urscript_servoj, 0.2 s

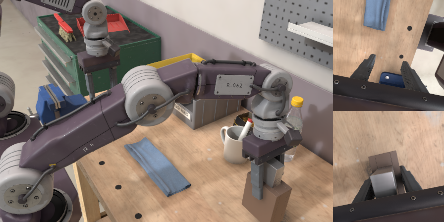R joints 18 52 47 -11 78 -107, 536 -394 1010, 0 -19 -98, -100 0 0, 50. L joints -13 4 111 0 64 -77, 351 120 1063, 0 0 -100, -100 0 0, 59. Torso joints 654. Camera 43 -729 1582, 45 71 -55, 85 -53 0
servoj([0.3182, 0.9010, 0.8180, -0.1838, 1.3636, -1.8592]) # right
rq_move(140) # right
servoj([-0.2301, 0.0721, 1.9449, -0.0031, 1.1197, -1.3420]) # left
rq_move(117) # left
set_torso([0.654])

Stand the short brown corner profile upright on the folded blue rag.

servoj([0.3076, 0.8720, 0.8679, -0.1854, 1.3443, -1.8446]) # right
rq_move(164) # right
servoj([-0.2294, 0.0704, 1.9472, -0.0029, 1.1186, -1.3427]) # left
